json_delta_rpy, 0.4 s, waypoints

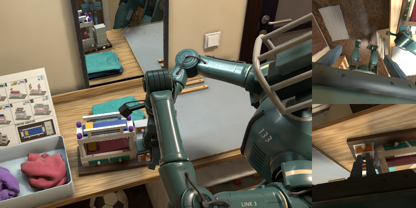R 476 -189 87, 17 -45 -88, 93 36 0, 10. L 406 95 435, 0 0 -100, 0 -100 0, 110. Base. Camera 337 821 1205, 8 -75 -65, -100 -9 -1

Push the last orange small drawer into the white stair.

{"right": {"position": {"x": 3.1, "y": -4.9, "z": -0.4}, "rotation": {"roll": 0.0, "pitch": 0.0, "yaw": -3.7}, "grip": 0.00}, "left": {"position": {"x": 0.1, "y": 0.0, "z": -0.2}}, "base": {"forward": -0.1, "left": 0.1, "turn_left": 0.0}}
